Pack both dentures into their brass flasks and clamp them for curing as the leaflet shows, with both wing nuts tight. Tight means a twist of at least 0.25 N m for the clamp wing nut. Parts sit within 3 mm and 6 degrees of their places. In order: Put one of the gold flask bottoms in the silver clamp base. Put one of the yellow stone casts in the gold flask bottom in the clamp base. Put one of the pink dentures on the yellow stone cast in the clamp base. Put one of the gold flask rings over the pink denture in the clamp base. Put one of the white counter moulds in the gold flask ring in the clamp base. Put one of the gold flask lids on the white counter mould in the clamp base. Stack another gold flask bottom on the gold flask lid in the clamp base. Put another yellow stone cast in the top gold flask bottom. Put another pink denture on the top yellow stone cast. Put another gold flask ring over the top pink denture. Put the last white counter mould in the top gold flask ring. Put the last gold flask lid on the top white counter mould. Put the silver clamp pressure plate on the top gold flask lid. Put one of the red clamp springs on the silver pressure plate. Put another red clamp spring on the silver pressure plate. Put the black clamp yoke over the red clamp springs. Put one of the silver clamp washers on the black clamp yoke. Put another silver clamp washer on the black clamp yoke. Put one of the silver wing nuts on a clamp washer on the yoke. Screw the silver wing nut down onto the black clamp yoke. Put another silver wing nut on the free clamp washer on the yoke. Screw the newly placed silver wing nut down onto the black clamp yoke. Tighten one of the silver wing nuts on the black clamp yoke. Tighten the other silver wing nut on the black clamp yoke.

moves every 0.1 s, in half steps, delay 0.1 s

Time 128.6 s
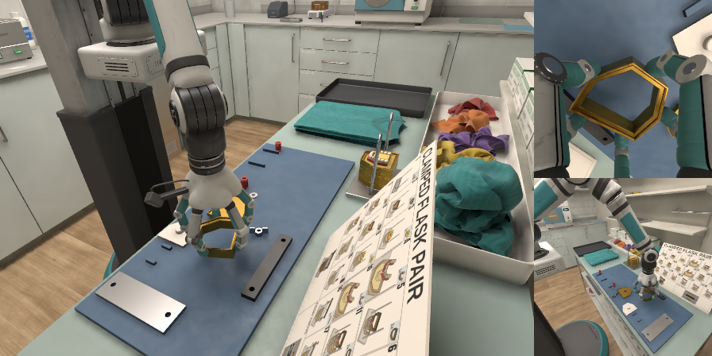C533 R474602363500600500541500591085t500450646i548484646m530540646r468540646l451486646e443460419

R522490528m476477490r530487491l533492491
R542486551500504500500
R558480572500508500500
R569478587500510500500
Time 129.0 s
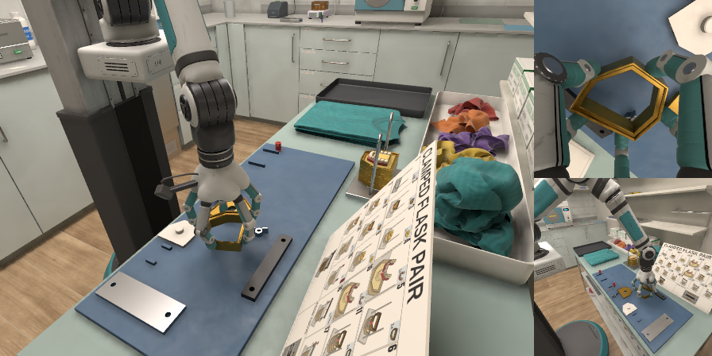C533 R479601369500600500543500590085t500450646i548484646m530540646r468540646l451486646e446458422

R575476594500510500500r531488490
R577478595500510500500
R579476593500508498500
R579476593502508498500
